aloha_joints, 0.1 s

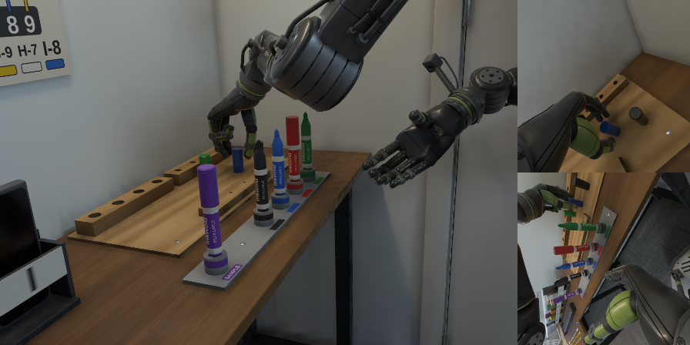R joints -22 11 -36 111 49 -38 77, 233 113 843, -6 100 8, 61 10 -79, 96, tips 15 -12 123, 21 106 124, 4 106 125, -13 107 122, -28 104 102. L joints 33 20 -45 81 7 -69 54, 563 155 790, 0 0 -100, -98 -20 0, 37, tips 15 -21 125, 24 -72 125, 6 -72 125, -10 -40 66, -21 -39 60. Torso joints 477. Camera -161 775 1045, 70 -65 -30, -70 -71 -6
[0.571, 0.352, -0.790, 1.411, 0.119, -1.203, 0.935, 0.38, 0.015, -0.021, 0.125, 0.024, -0.072, 0.125, 0.006, -0.072, 0.125, -0.010, -0.040, 0.066, -0.021, -0.039, 0.060, -0.385, 0.190, -0.621, 1.934, 0.851, -0.657, 1.337, 1.00, 0.015, -0.012, 0.123, 0.021, 0.106, 0.124, 0.004, 0.106, 0.125, -0.013, 0.107, 0.122, -0.028, 0.104, 0.102, 0.477]

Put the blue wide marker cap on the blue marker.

[0.571, 0.352, -0.790, 1.411, 0.118, -1.202, 0.935, 0.36, 0.015, -0.024, 0.125, 0.024, -0.070, 0.125, 0.006, -0.070, 0.125, -0.010, -0.040, 0.066, -0.021, -0.039, 0.059, -0.385, 0.190, -0.621, 1.934, 0.851, -0.657, 1.337, 1.00, 0.015, -0.012, 0.123, 0.021, 0.106, 0.124, 0.004, 0.106, 0.125, -0.013, 0.107, 0.122, -0.028, 0.104, 0.102, 0.477]
